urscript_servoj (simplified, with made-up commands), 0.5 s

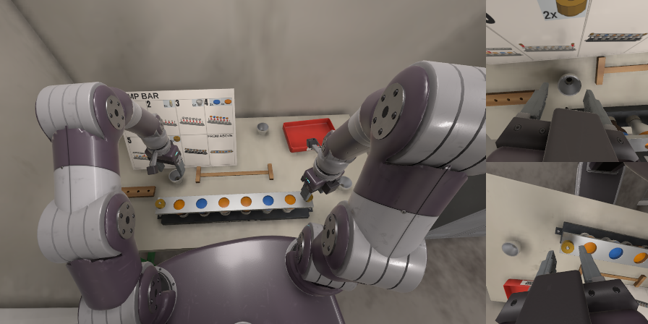R joints 24 -6 21 138 0 26 141, 255 -275 149, 1 0 -100, -25 97 0, 46. L joints -3 33 15 99 0 34 -20, 465 165 79, -1 0 -100, -39 -92 1, 70. Torso joints 725. Base. Camera 12 -14 739, 55 -10 -83, -19 -98 0
right: servoj([0.4191, -0.1026, 0.3738, 2.4114, 0.0006, 0.4505, 2.4677])
right: rq_move(130)
left: servoj([-0.0575, 0.5847, 0.2549, 1.7232, 0.0070, 0.5851, -0.3513])
left: rq_move(65)
set_torso([0.725])
set_base([0.000, 0.000, 0.0000])

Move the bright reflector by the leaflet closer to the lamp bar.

right: servoj([0.4200, -0.1040, 0.3739, 2.4127, 0.0010, 0.4500, 2.4664])
left: servoj([-0.0757, 0.6475, 0.3021, 1.7136, -0.0082, 0.4771, -0.3199])
set_base([0.000, 0.000, 0.0003])
